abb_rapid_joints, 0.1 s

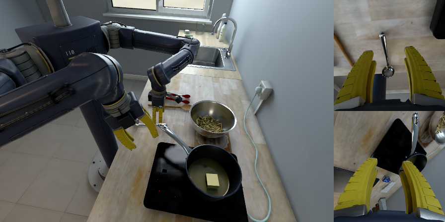R joints 99 44 -81 110 -119 103 -110, 591 -170 275, 25 21 -95, 52 80 31, 57. L joints 86 28 -89 117 -129 111 81, 482 72 103, 0 0 -100, 45 -89 0, 71. Camera 805 -385 675, -38 62 -69, 84 55 4
T_ROB_R: MoveAbsJ [98.7,43.5,-80.7,110.1,-119.3,102.7,-110.5], vmax, fine, tool0;
T_ROB_R: g_MoveTo 56.6;
T_ROB_L: MoveAbsJ [86.1,27.9,-88.9,117.4,-129.3,110.6,80.6], vmax, fine, tool0;
T_ROB_L: g_MoveTo 70.6;

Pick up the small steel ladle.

T_ROB_R: MoveAbsJ [98.5,49.5,-78.5,118.4,-116.0,101.9,-112.7], vmax, fine, tool0;
T_ROB_R: g_MoveTo 56.0;
T_ROB_L: g_MoveTo 70.1;
